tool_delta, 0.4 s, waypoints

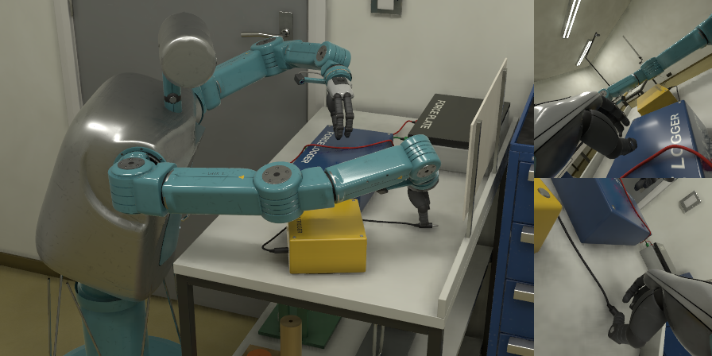R 320 910 1676, 22 97 -2, 7 0 100, 11, tips 17 28 107, 17 66 108, 6 43 74. L 154 787 1872, 2 86 -51, -17 50 85, 24, tips 15 -27 124, 21 -66 125, 4 -66 125. Base. Camera 929, -1 43 90, 100 2 0

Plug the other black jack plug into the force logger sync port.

R503497523500500500501t500499500i500500500m500500499 L500500500500500500499t500500500i500500500m500500500 B500500500
